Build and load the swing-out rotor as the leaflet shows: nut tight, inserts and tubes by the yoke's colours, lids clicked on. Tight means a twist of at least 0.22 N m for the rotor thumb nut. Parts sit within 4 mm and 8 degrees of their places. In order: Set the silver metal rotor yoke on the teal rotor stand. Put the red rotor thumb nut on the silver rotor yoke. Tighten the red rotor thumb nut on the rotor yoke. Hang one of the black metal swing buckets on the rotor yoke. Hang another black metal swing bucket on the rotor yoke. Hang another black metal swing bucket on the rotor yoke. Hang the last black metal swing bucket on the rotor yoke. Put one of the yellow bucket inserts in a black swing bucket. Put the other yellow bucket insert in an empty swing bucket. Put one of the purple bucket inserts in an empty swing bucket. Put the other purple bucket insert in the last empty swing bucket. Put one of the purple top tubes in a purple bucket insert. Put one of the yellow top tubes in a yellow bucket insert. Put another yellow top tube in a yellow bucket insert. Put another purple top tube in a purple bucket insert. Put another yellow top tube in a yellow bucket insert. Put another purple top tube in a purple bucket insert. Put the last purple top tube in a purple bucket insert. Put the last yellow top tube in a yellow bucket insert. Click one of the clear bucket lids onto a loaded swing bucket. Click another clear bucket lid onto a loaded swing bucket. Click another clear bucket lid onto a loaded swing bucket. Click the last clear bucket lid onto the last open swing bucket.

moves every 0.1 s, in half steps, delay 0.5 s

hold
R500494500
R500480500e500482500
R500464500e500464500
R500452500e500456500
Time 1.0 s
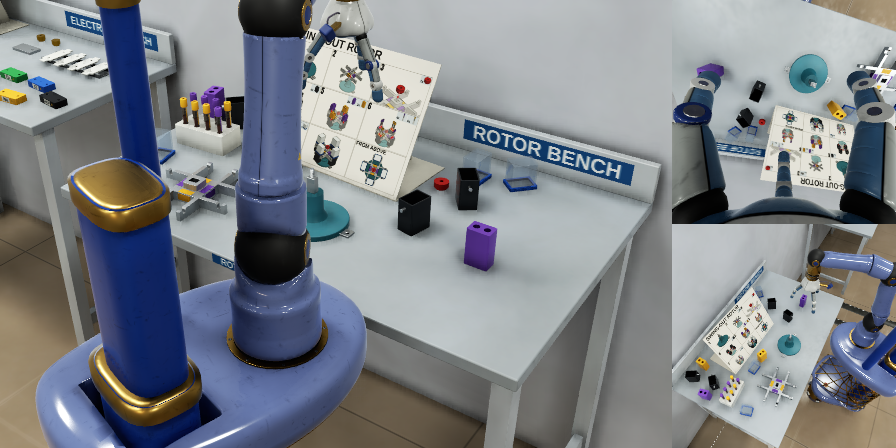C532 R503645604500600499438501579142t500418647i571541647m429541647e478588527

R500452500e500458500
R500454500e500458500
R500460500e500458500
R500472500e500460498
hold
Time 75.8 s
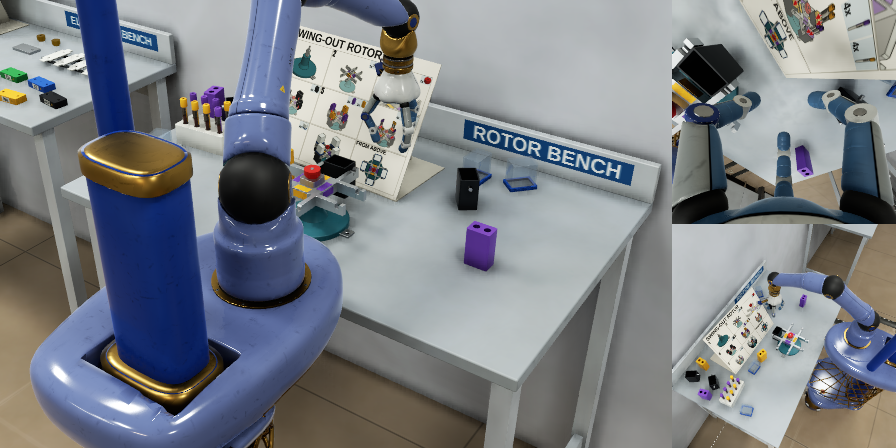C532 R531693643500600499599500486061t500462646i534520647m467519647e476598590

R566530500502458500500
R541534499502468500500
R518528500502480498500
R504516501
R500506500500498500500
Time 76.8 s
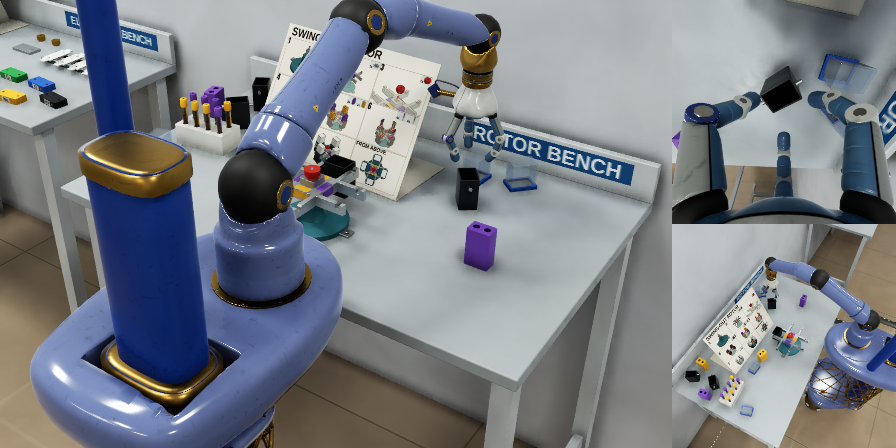C532 R567701643500600500587500550061t500462646i534520647m467519647e506616593

R498532498500498500500
R498540498
R498540498
R500534498
R500522498
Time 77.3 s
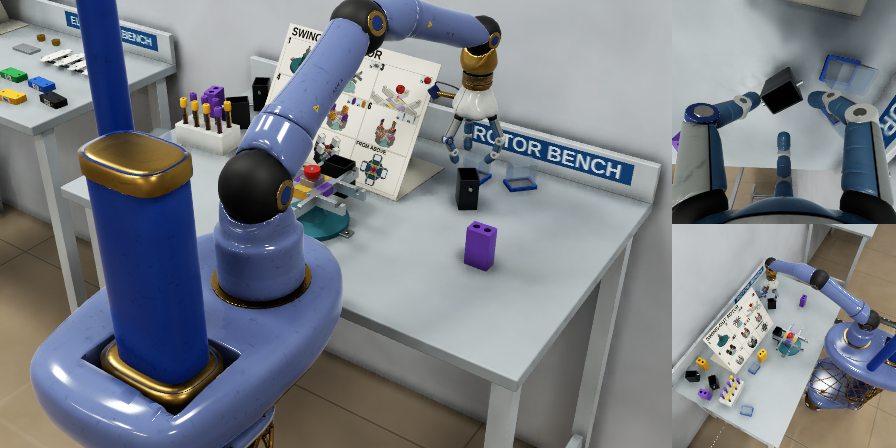C532 R567703643500600500587500550061t500462646i534520647m467519647e507617593

R500512500
R500506500
hold
hold
hold
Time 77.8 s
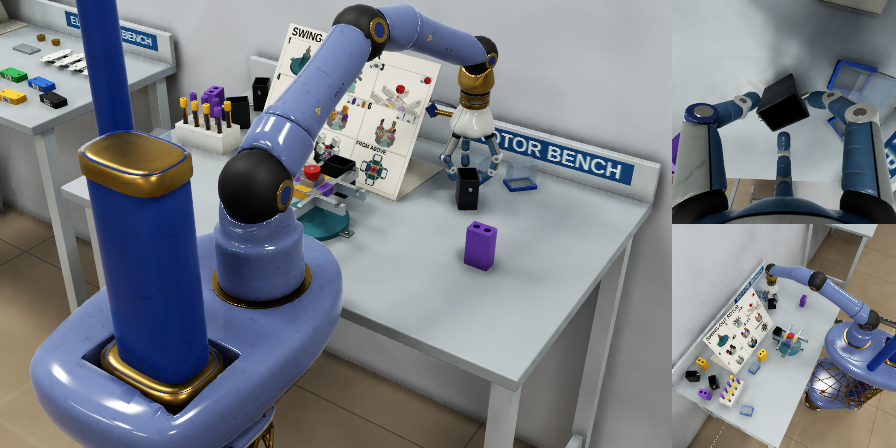C532 R566713642500600500586500551061t500462646i534520647m467519647e507620595

Rt500504500i495497500m504498500
hold
Rt500504500m504498500
Rt500504500i501500500m504498500
Rt500504500m504498500
Rt500504500m504498500
Rt500504500m504497500
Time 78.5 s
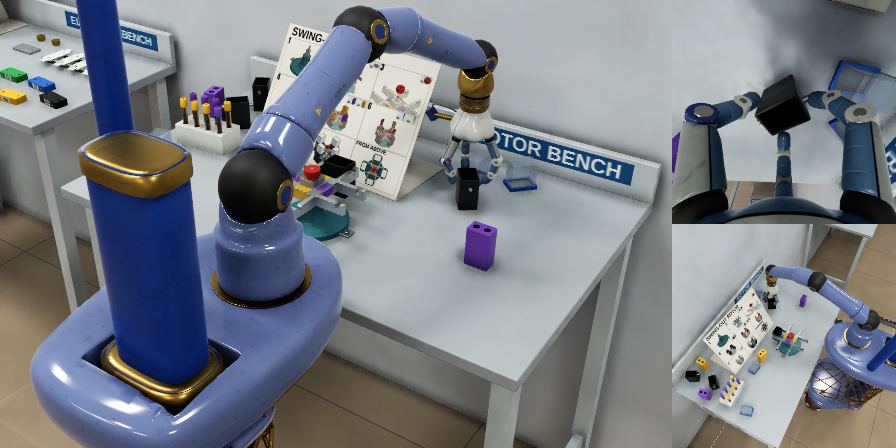C532 R566714642500600500586500551060t500462646i533519647m467519647e508621595

Rt500501501m499500500
Rt500503499i493497498m505497498
Rt500507498i488493497m511494496
Rt500510496i485491495m515491494
Ri488493496m513491495
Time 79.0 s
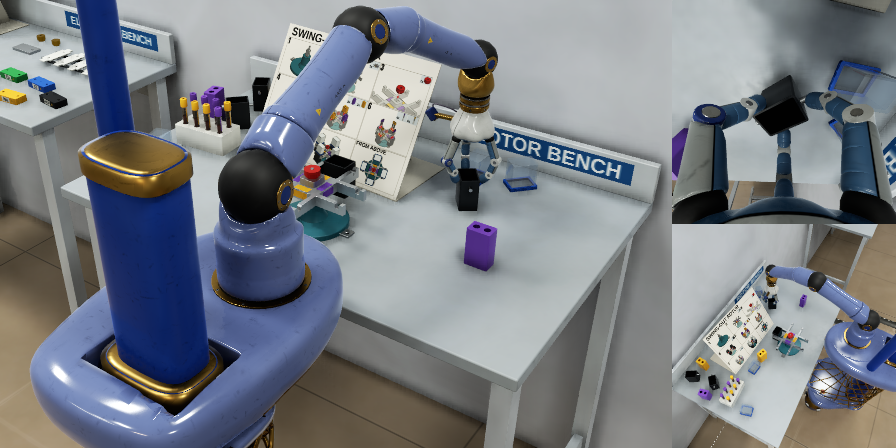C532 R567714642500600500586500551049t500470647i532518647m473516647e508621595

Rt500512496m513490495
R500492500
R500478500m512489495
R488460492500488500500e480470494
R467444483500468498500
R447440473500448498500
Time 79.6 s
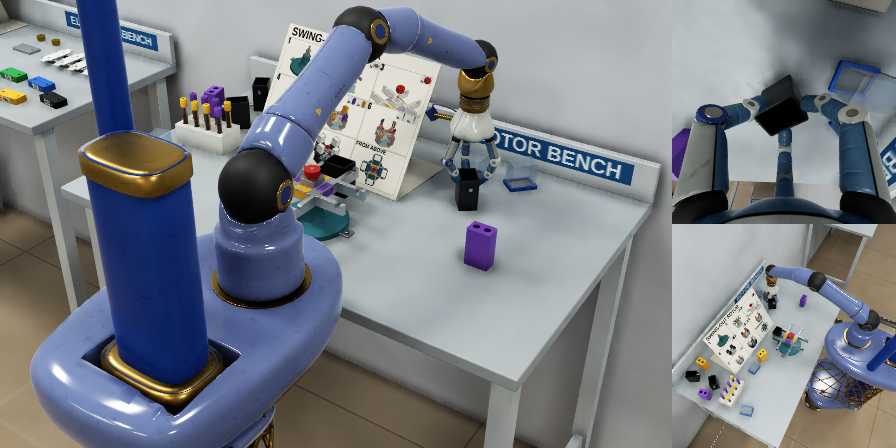C532 R566714642500600500586500551042t500471646i526514645m476516646e508621595

R433448466500434500500
R428460463498426500500
R423464460498422500500
R421466460498422500500m512488494
R421468460498422500500
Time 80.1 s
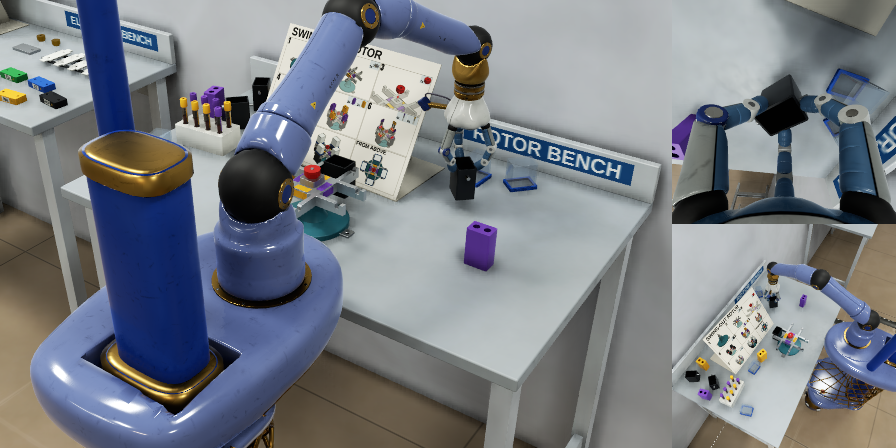C532 R560703639501600500573499569042t500471646i525514645m475516646e501609591

R424468462498424500500
R424468462498424500500
R423468460498422500500
R423468460498424498500
R423470460498422498500
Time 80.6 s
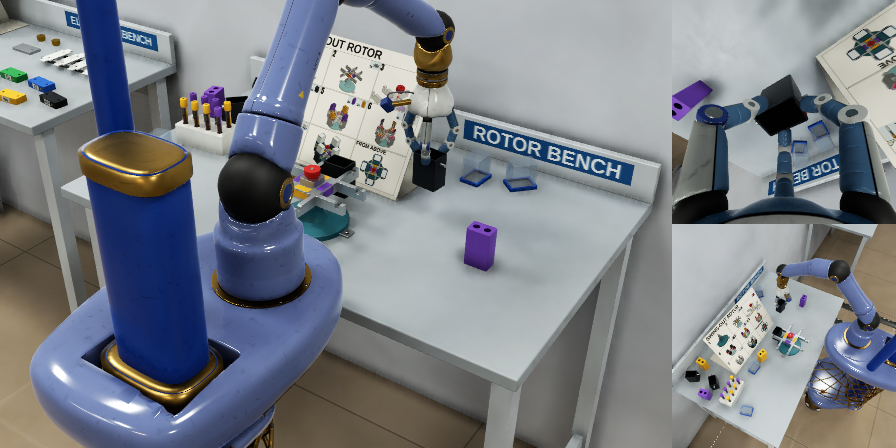C532 R542694630501600501517499599042t500471646i525514645m475515646e492593580

R426474461496422501500i491495497m512487494
R433482466496424501500
R440492469498424500500
R451502474498430500500
R465514483498442500500
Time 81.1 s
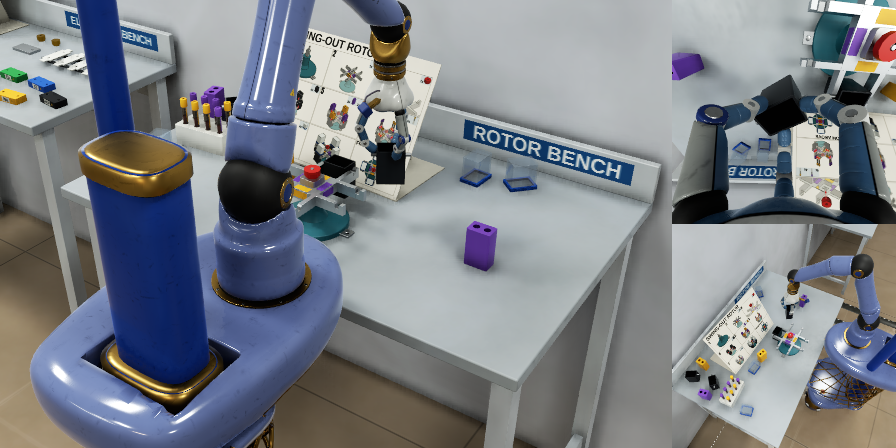C532 R519685618501600501441500580042t500471646i525514645m475515646e481578559

R479520490498456500500
R491518496500472500500
R498512498500486502500
R500504500500494502500i493495497m512488494
R500500500
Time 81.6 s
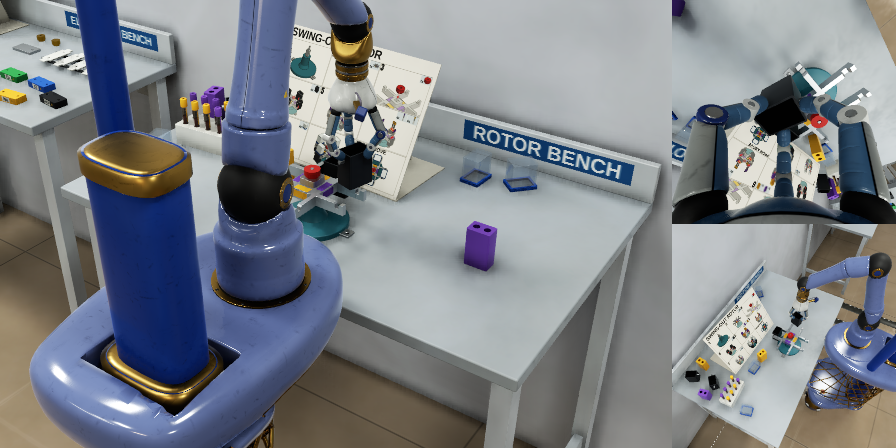C532 R505684611501600500405501531041t500471646i524514645m475514646e476574550

hold
hold
hold
R500506500
R500514500502498500500
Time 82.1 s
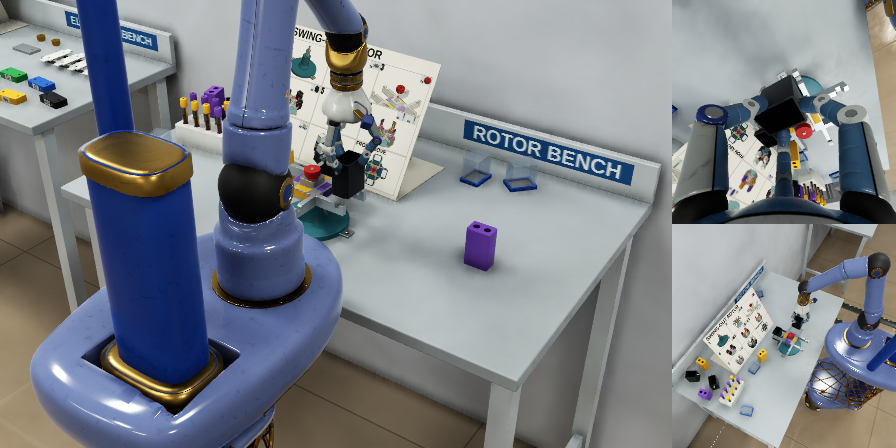C532 R503687610500600500401500512041t500471646i524514645m475514646e477574551

R500516500i494495498m512487494
R500514500
R500512500
R500510500
hold
hold
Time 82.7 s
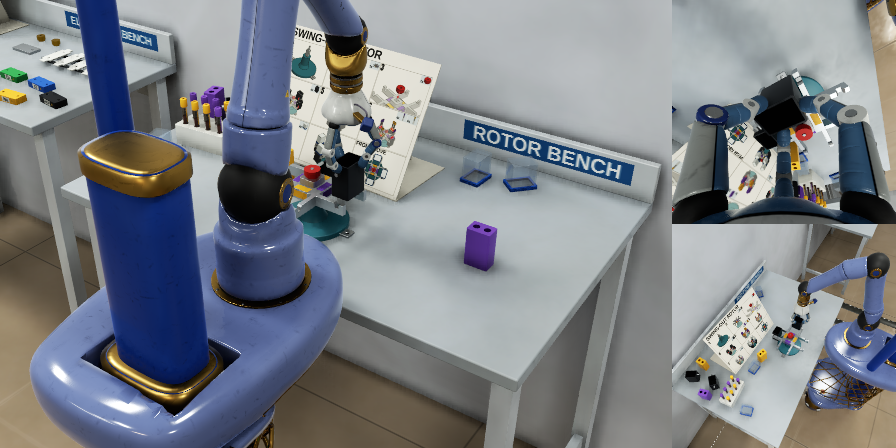C532 R503689610500600501401500511041t500471646i524514645m475514646e477575552

hold
R500512500
R500526500
R502536500
R502542500i495496498m511487494
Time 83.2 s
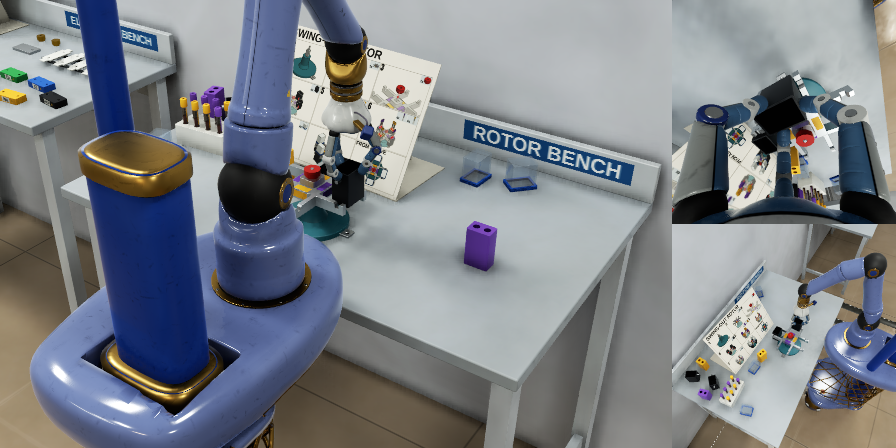C532 R503692610500600501401500511042t500471646i524514645m475514646e478575553

R500538500
R500532500t500509497i496497499m509491496
R500522500t500503499i499499500m503497499e498508519
R500512500t500499500i501500500m499500500e494506512
Rt500499500i501501500m499500500e499502504
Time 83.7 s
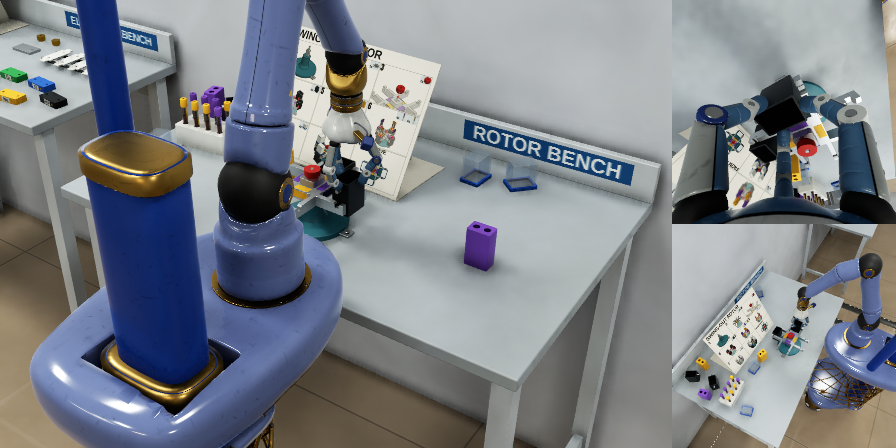C532 R503699610500600501401500511042t500471646i524514645m475514646e479577557

R500500498t500499500i502501500m499501500
Rt500498500i502501500m498501500
R500500500t500494500i505503500m495503500
Rt500493500i507504501m494504500
Rt500495500i507504501m495503500
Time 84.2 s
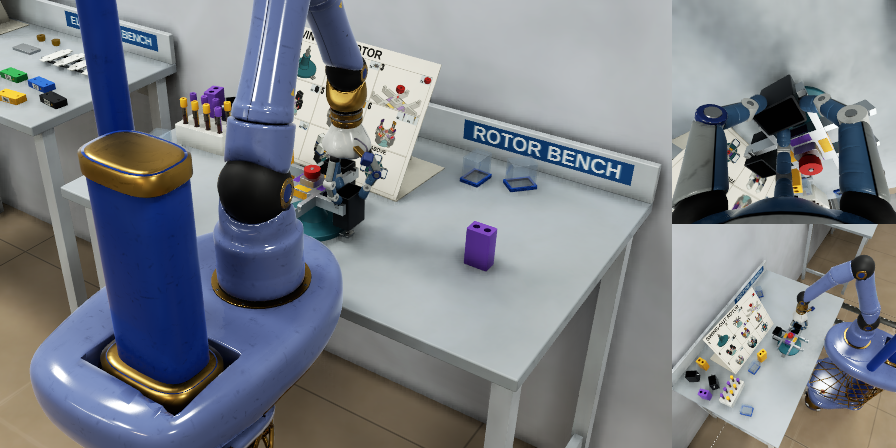C532 R503705610500600501401500511045t500469647i525514646m473515647e481579563

Ri506504501
R500498500i502501500
R500486500
R498472502
R492456520500508500500
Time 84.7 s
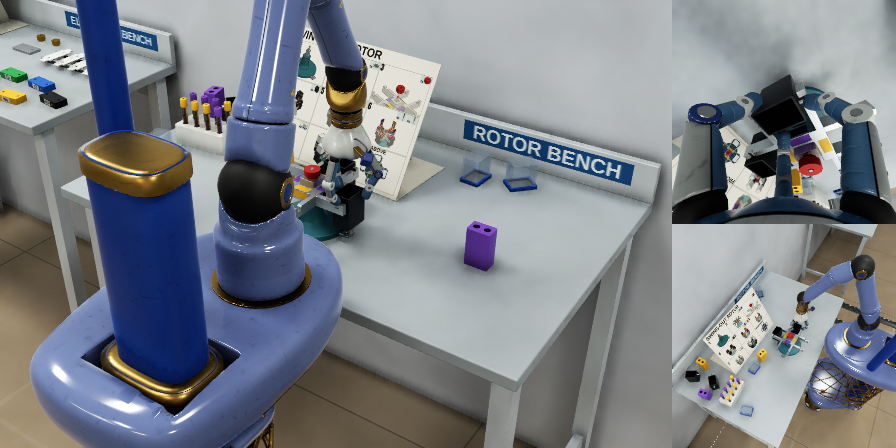C532 R503705610500600501401500511059t500462647i532518646m467519647e481579563

R487446542500518500500
R480458566498526500500
R475476579498530500500
R476490575500528500500
R481494560502524500500
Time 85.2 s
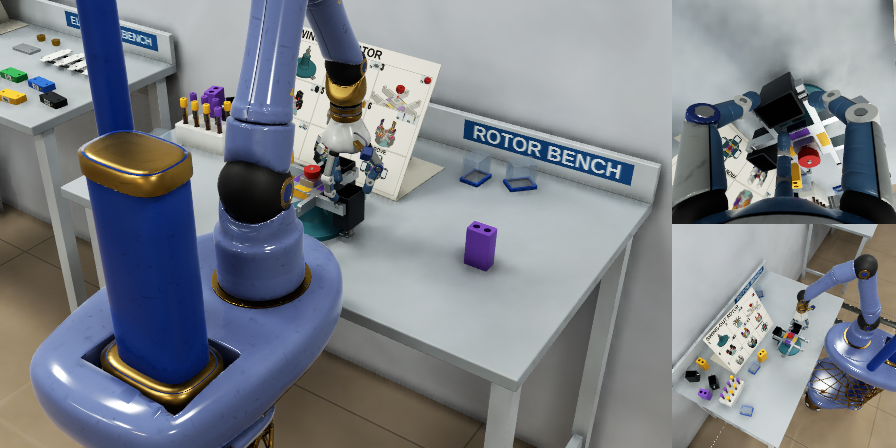C532 R502700612501600501401500514062t500461647i534519646m466519647e479578560

R486496540502516502500
R494498526502510502500
R496498511
R498498502
R500500500500500500500
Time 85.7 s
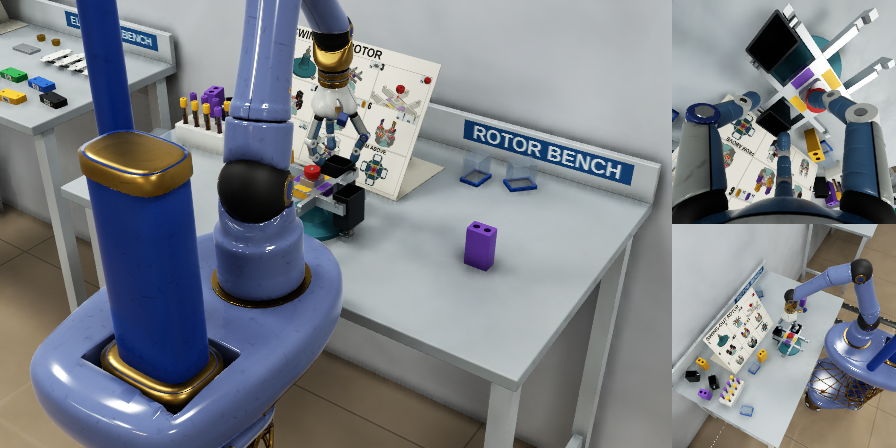C532 R496693630501600500408501538062t500461647i534519646m466519647e476581568

hold
hold
B501506500
B503516500
R497500503 B504526500
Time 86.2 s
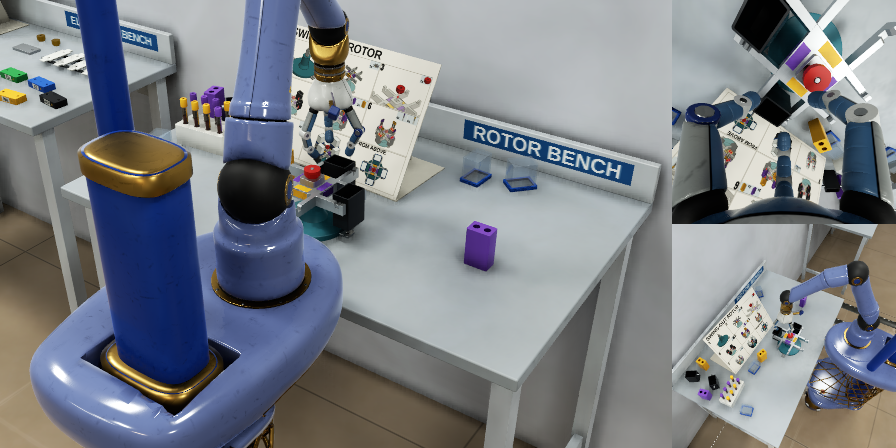C532 R495693634501600501409501542062t500461647i534519646m466519647e476582570

B505534500
B507541500
B508547500
B508549500
B508548500
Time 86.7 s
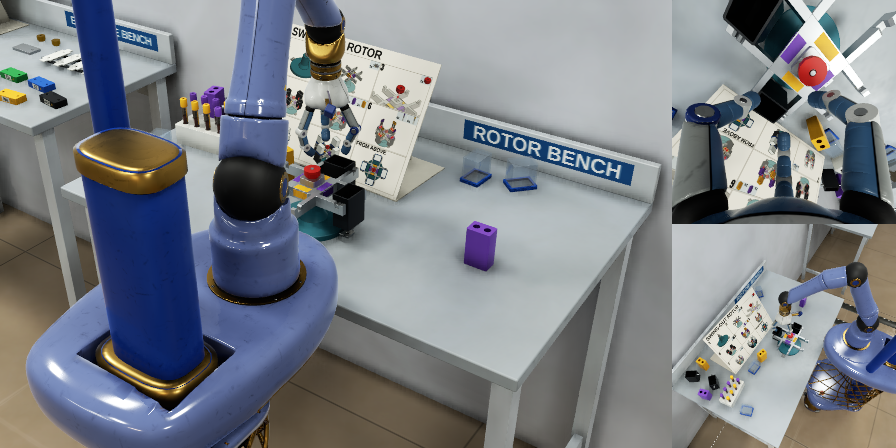C532 R491693638501600501409500542062t500461647i534519646m466519647e472582574

B508545500
B506539500
B505530500
B504520500
B502510500
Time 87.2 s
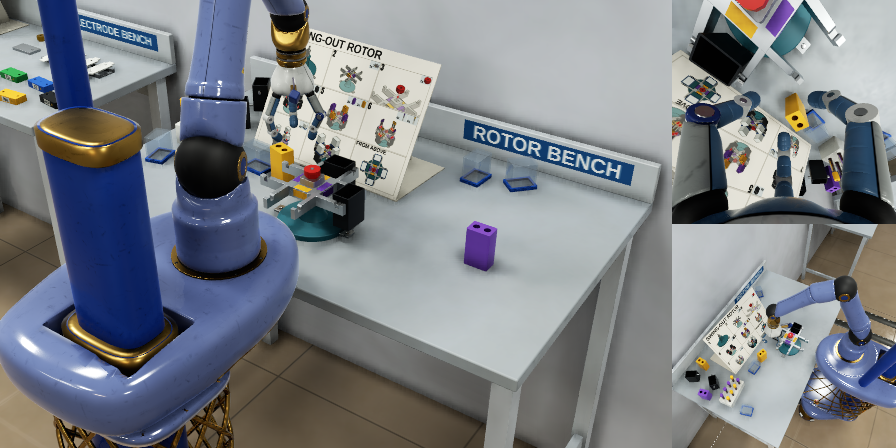C532 R474693654501600501409501542062t500461647i534519646m466519647e457582588

B503508500
B507516500
B513528500
B519538500
B524546500
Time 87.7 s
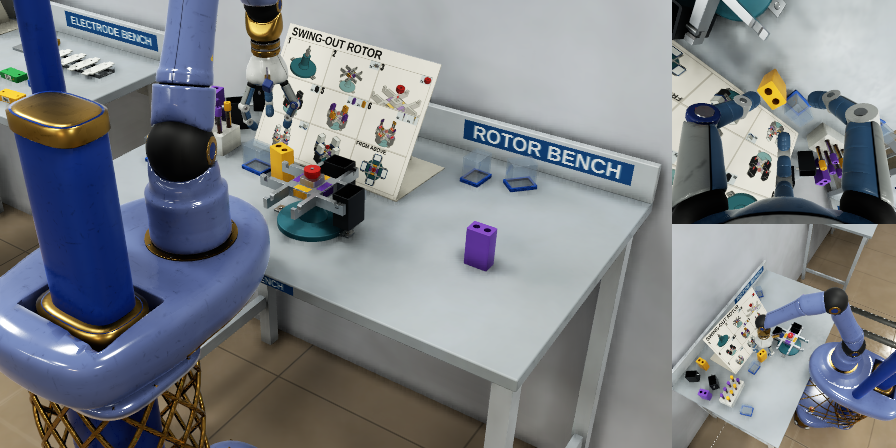C532 R462693666501600500409501542062t500461647i534519646m466519647e443582602

B526551500
B526553500
B525550501
B523546500
B518537500
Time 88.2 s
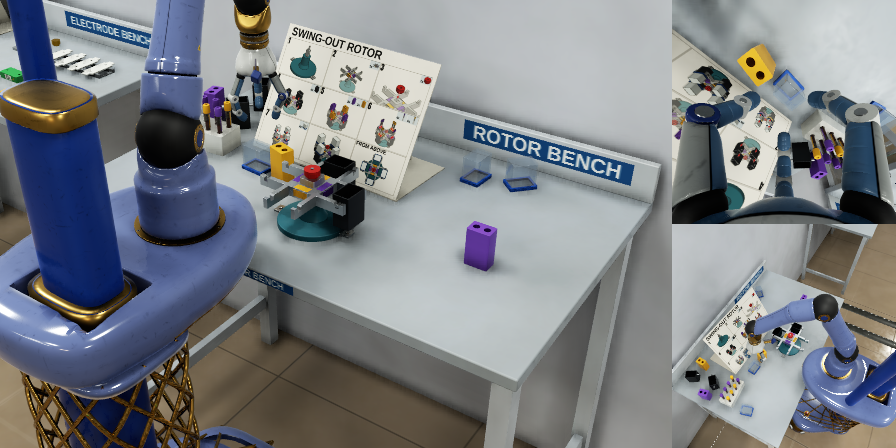C532 R454693682501600501409500542062t500461647i534519646m466519647e434582619

B513526500
B506513500
hold
hold
hold
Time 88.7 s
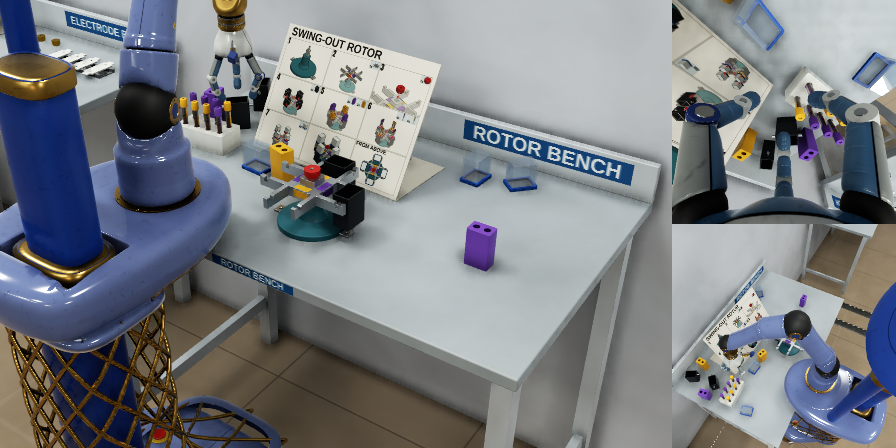C532 R441693706501600500409501542062t500461647i534519646m466519647e423582640

hold
hold
R499502506500504500500
R498506517500508500500
R497510531500514500500
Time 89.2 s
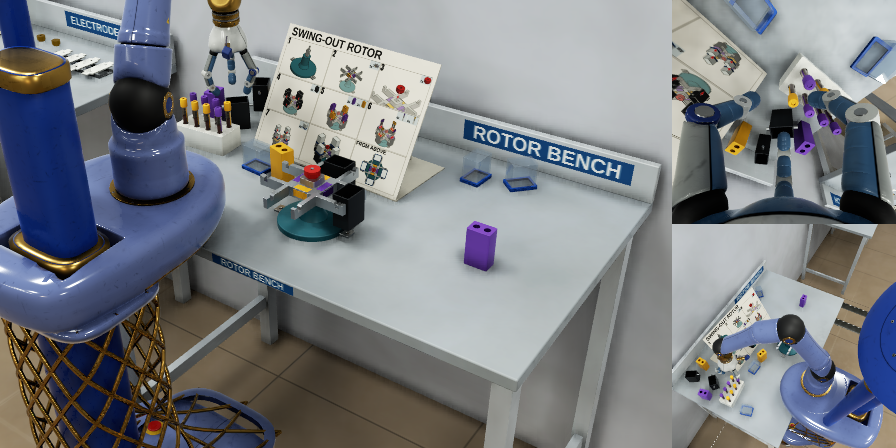C532 R438693710501600501409501542062t500461647i534519646m466519647e419582647

R496512546500520502500
R497516558500526502500
R496520564500528500500
R494520565500528500500
R493518561500528502500
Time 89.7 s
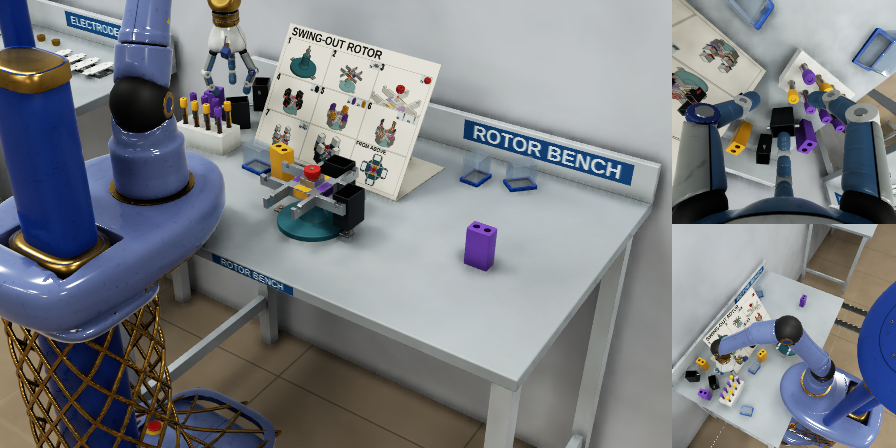C532 R438694713501600500411501546062t500461647i534519646m466519647e419583648

R495516550502524502500
R497514540502518500500
R498508527502512500500
R497504515502508500500
R499500506
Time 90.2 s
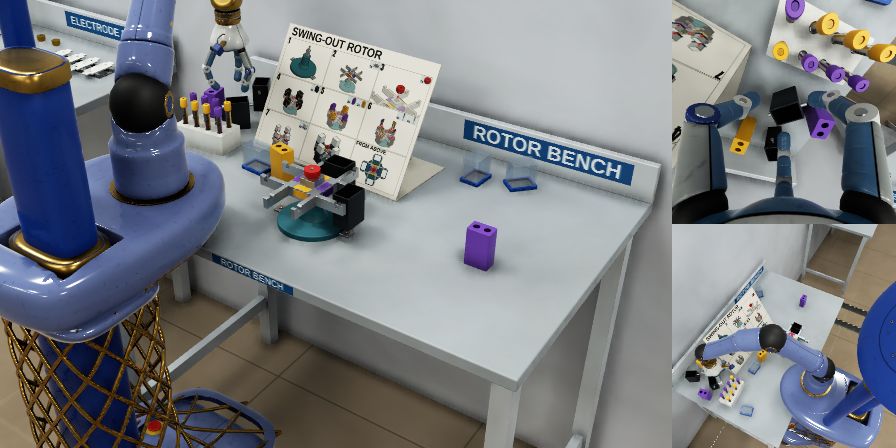C532 R436699730500600499426501567062t500461647i534519646m466519647e418592661

hold
R500500500
hold
hold
R502508500
